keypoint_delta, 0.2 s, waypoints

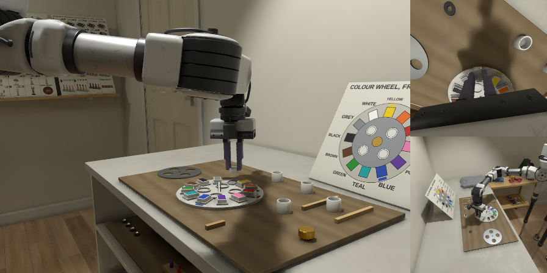R 69 212 864, 1 100 0, 96 0 -28, 18. Base. Camera 273, 0 15 99, 100 3 0

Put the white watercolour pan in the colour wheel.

R494509480519500498482500502 B500500500
